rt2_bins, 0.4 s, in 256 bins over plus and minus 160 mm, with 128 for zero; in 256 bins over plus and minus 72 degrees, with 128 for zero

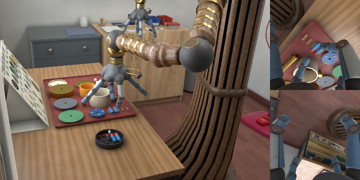R 297 -499 160, 0 0 -100, 0 100 0, 195, tips 0 -110 179, 109 0 179, 0 109 179, -109 0 179. L 476 282 60, 0 0 -100, -28 96 0, 57, tips 0 38 178, 145 0 159, 0 -38 179, -145 0 158. Base. Camera 521 1506 681, -10 -90 -42, -100 9 4

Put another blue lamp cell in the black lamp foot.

0 128 128 128 128 128 128 0 128 128 128 128 128 128 128 128 128 128 128 128 128 128 123 128 128 128 182 128 128 128 128 128 128 128 128 128 128 128 128 128 128 128
